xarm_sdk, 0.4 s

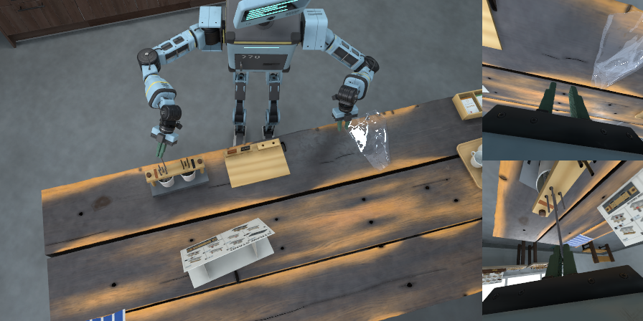R 643 -464 1091, 63 -31 -71, 44 90 -1, 5. L 447 406 1003, 33 9 -94, -25 97 0, 26. Base. Camera 1390 -88 2741, -40 0 -92, -1 100 0
right.set_servo_cartesian([642.6, -463.6, 1091.2, -179.5, 44.4, 154.5])
right.set_gripper_position(37)
left.set_servo_cartesian([447.2, 405.7, 1002.7, 180.0, 20.0, -165.3])
left.set_gripper_position(198)
base.move(0.0, 0.0, 0.0)

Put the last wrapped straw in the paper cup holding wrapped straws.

right.set_servo_cartesian([641.4, -463.7, 1037.2, -179.4, 44.4, 154.5])
right.set_gripper_position(0)
left.set_servo_cartesian([447.2, 405.7, 1002.8, 179.9, 20.0, -165.3])
